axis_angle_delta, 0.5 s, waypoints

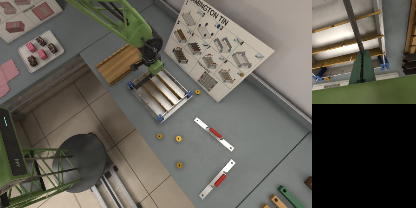R 862 -24 920, 0 0 -100, -11 99 0, 2. Base. Camera 707 -361 1556, 12 30 -95, 83 -56 -7

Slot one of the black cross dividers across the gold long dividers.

position: -0.1 0.0 -1.5; gripper: 0.0
base: 0.0 0.0 0.0
